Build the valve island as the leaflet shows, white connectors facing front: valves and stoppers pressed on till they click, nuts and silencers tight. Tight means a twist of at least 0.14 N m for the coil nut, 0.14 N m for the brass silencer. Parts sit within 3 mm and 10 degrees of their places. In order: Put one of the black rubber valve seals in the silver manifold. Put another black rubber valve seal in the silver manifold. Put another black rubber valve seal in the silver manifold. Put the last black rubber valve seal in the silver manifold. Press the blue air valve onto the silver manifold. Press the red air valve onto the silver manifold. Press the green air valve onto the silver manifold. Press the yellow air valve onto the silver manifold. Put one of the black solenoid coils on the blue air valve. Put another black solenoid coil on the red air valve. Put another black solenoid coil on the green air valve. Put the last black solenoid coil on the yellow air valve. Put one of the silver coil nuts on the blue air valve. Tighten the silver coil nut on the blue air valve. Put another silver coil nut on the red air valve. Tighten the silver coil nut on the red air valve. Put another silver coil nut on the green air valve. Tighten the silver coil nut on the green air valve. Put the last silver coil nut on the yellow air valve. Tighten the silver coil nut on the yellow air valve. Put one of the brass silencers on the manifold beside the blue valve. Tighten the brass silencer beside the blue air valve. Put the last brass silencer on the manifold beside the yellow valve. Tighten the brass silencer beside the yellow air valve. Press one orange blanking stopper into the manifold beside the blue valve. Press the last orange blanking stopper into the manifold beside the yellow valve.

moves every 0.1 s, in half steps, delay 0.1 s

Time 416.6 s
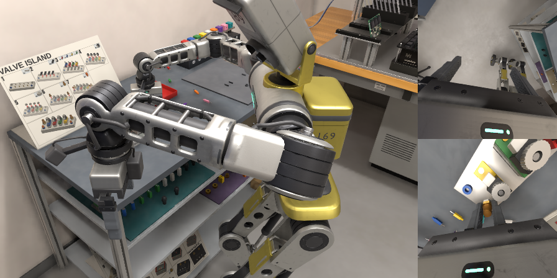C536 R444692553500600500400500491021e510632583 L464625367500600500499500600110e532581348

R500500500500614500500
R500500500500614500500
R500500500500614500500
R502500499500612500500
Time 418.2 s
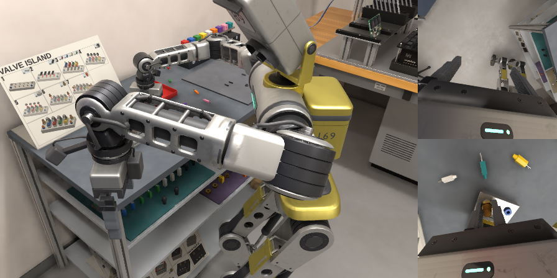C536 R444692553500600500597500476021e510634583 L464625367500600500499500600110e532581348

R499500498500606500500
R499500498500566500500
hold
hold
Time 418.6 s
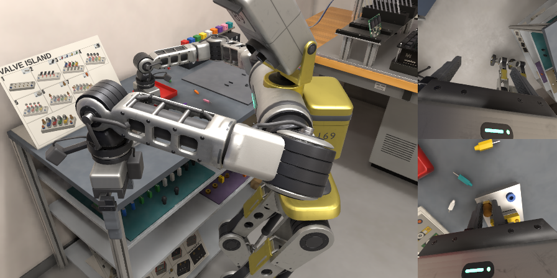C536 R444692553500600500565500424021e510635583 L464625367500600500499500600110e532581348

hold
R499500498500500500514
R499500498500500500510
hold
hold
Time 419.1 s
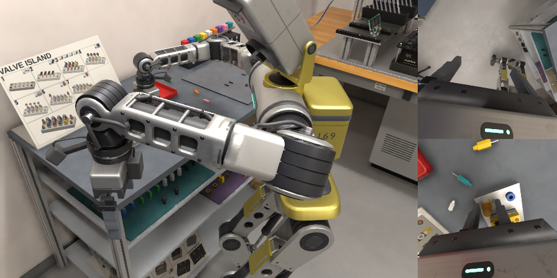C536 R444692552500600500565500424033e510635583 L464625367500600500499500600110e532581348

R499500503500474500500
R499500503500426500500e501490502
R500500500500396500500
R500500500500388500500
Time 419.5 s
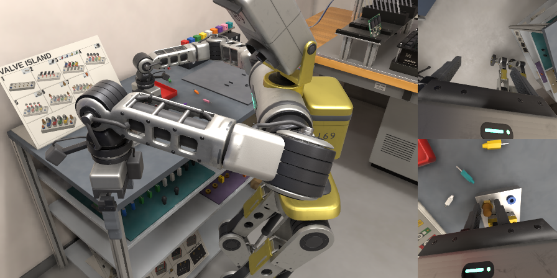C536 R444692553500600500583500443031e509635583 L464625367500600500499500600110e532581348

R500500500500386500500
R500500500500386500500
R500500500500386500500
R500498500500386500500
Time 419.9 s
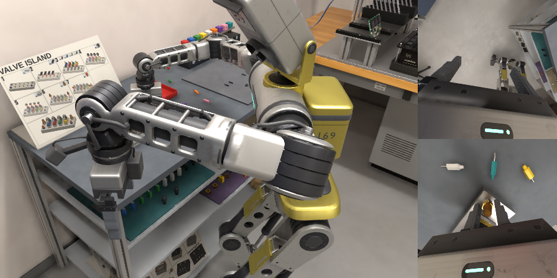C536 R444692553500600500593500536031e509634583 L464625367500600500499500600110e532581348

R502500499500386500500
R502500499500386500500
R500502500500386500500e501492502
R500500500500386500500
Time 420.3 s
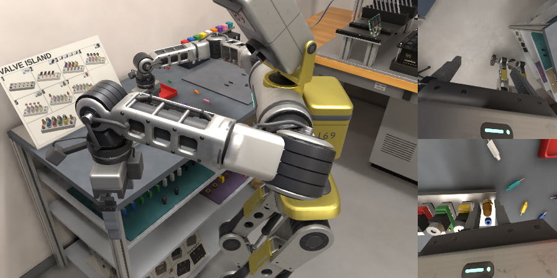C536 R444692553500600500542500591031e510634583 L464625367500600500499500600110e532581348

R500500500500386500500
R500500500500386500500
R500500500500386500500
R500500500500386500500
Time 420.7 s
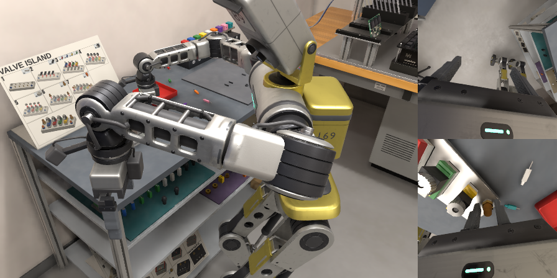C536 R444692553500600500458500591031e509633583 L464625367500600500499500600110e532581348

R500500500500386500500
R500500500500386500500
R500500500500386500500
R500500500500386500500e498490501
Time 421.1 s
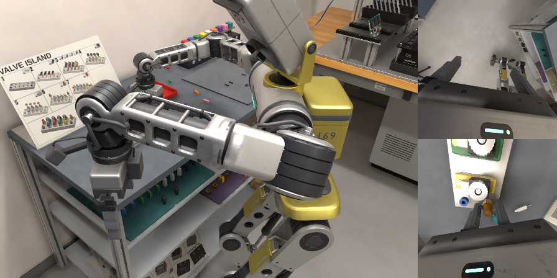C536 R444692553500600500403500526031e510633583 L464625367500600500499500600110e532581348

R500500500500386500500
R500498500500386500500
R500500500500386500500
R498502501500386500500
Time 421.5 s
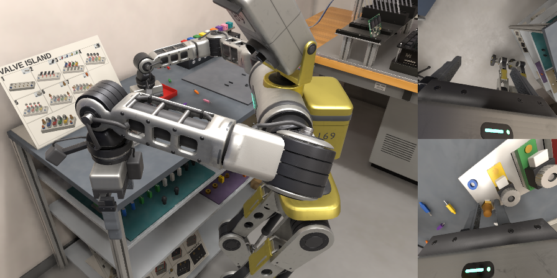C536 R444692552500600500425500434031e509631583 L464625367500600500499500600110e532581348

R498502501500412500500
R500500500500458500500
R500500500500490500485
hold
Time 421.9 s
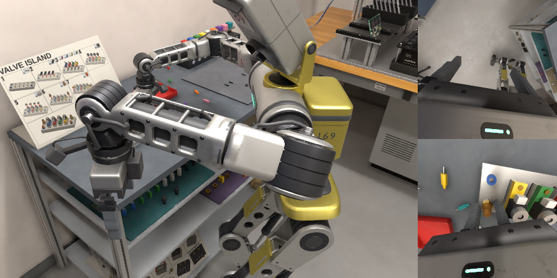C536 R444692552500600500467500406030e509631583 L464625367500600500499500600110e532581348

hold
hold
R500500500500500500494
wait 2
R500500500500548500500
R500498500500598500500
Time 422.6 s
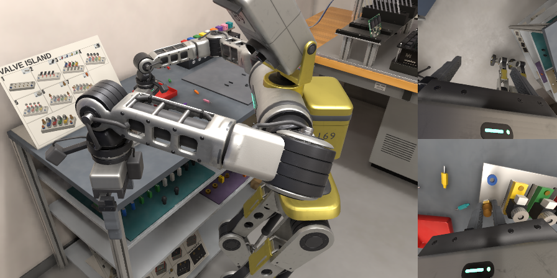C536 R444692553500600500462500407021e509632583 L464625367500600500499500600110e532581348

R500500500500614500500
R500500500500614500500
R500500500500616500500e497496499
R499500498500616500500
